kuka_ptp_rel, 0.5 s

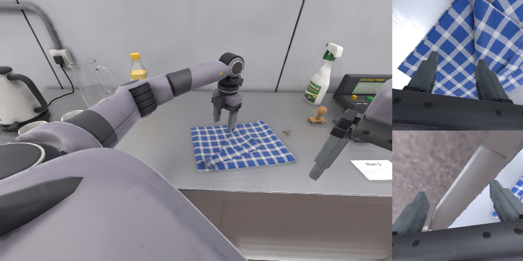R joints 116 9 -83 94 -63 99 -92, 341 5 241, 0 0 -100, 0 100 0, 94. L joints 77 45 -66 68 -104 101 19, 542 369 61, -1 -1 -100, -1 -100 1, 58. Torso joints 384. Head 47 38. Camera 117 63 421, 54 58 -61, 73 -68 0

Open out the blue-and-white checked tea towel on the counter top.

L: PTP_REL {A1 1.79, A2 -8.02, A3 -3.16, A4 -6.92, A5 -0.40, A6 -2.09, A7 -31.22}
